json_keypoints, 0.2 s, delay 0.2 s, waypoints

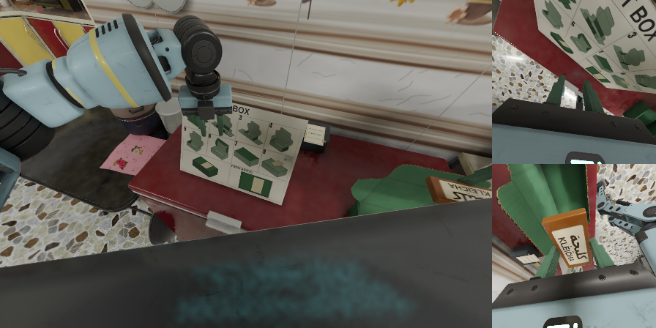R 203 -475 287, 15 31 -94, -90 43 0, 58. L 478 26 273, 7 2 -100, -5 -100 -2, 34. Base. Head -8 52. Camera 96 -11 607, 61 -9 -79, -14 -99 0
{"right": {"points": [185.6, -512.9, 400.0, 238.5, -491.7, 287.4, 168.3, -458.5, 287.5]}, "left": {"points": [469.5, 23.8, 392.8, 476.2, -1.0, 272.5, 479.1, 52.9, 273.7]}, "base": [0.0, 0.0, 0.000], "head": [-0.142, 0.909]}

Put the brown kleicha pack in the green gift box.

{"right": {"points": [178.3, -518.7, 320.3, 229.5, -496.8, 207.8, 162.8, -465.1, 207.8]}, "left": {"points": [467.7, 23.8, 392.7, 476.1, -1.2, 272.6, 479.0, 52.6, 273.7]}}
